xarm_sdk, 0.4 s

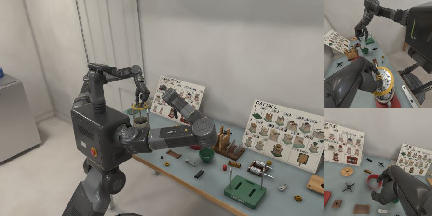R 417 -164 261, 9 33 -94, 97 -26 0, 18, tips 15 24 124, 15 70 126, 6 43 74, -10 40 66, -21 39 59. L 380 150 257, -46 -4 -89, -4 100 -2, 3, tips 16 -37 124, 15 -67 125, 6 -44 67, -10 -41 60, -21 -40 54. Base. Camera -560 -1044 991, 61 64 -46, 70 -71 -6
right.set_servo_cartesian([417.5, -163.9, 261.5, -180.0, -19.9, 74.9])
right.set_gripper_position(157)
right.move_thumb(14.9, 23.8, 124.2)
right.move_index(14.8, 69.9, 125.7)
right.move_middle(6.3, 43.3, 73.8)
right.move_ring(-9.6, 40.4, 65.9)
right.move_little(-21.5, 39.0, 59.4)
left.set_servo_cartesian([380.5, 149.8, 257.5, -178.7, -27.4, -178.1])
left.set_gripper_position(30)
left.move_thumb(15.7, -37.1, 124.2)
left.move_index(14.7, -67.3, 125.1)
left.move_middle(6.3, -43.8, 66.7)
left.move_ring(-9.7, -41.2, 60.0)
left.move_little(-21.4, -40.4, 54.3)
base.move(0.0, 0.0, 0.0)

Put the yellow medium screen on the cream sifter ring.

right.set_servo_cartesian([417.5, -164.0, 261.4, -180.0, -20.0, 74.9])
right.set_gripper_position(159)
right.move_index(14.8, 68.9, 124.8)
right.move_middle(6.2, 43.5, 74.1)
right.move_ring(-9.7, 40.6, 65.1)
right.move_little(-21.3, 38.9, 59.3)
left.set_servo_cartesian([380.3, 149.7, 246.3, -178.7, -27.4, -178.0])
left.set_gripper_position(2)
left.move_thumb(15.9, -41.3, 123.0)
left.move_index(15.2, -62.6, 124.2)
left.move_ring(-9.8, -41.2, 60.3)
left.move_little(-21.2, -40.4, 54.2)
base.move(-0.2, 0.2, 0.0)
